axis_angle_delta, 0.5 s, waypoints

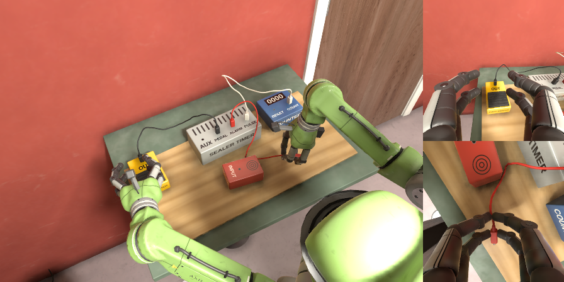R 475 -45 75, 11 18 -98, 88 -48 2, 0, tips 19 -9 143, 18 5 142, -18 12 145, -18 -11 144. L 572 376 211, 94 -13 -32, -14 -99 0, 49, tips 18 33 147, 18 -32 147, -18 -33 147, -18 32 147. Base. Camera 25 379 956, 56 -23 -80, -47 -88 -8

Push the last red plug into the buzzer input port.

right position: 1.8 6.9 4.8; rotation: 0.86 -0.51 -0.06 34.5; thumb: 0.0 2.0 -1.1; index: 0.0 -2.6 -1.6; middle: 0.0 -3.6 -2.2; ring: 0.0 3.5 -2.1
left position: 0.0 0.0 0.0; gripper: 5.0; thumb: 0.0 0.0 0.0; index: 0.0 0.0 0.0; middle: 0.0 0.0 0.0; ring: 0.0 0.0 0.0
base: 0.0 0.0 0.0
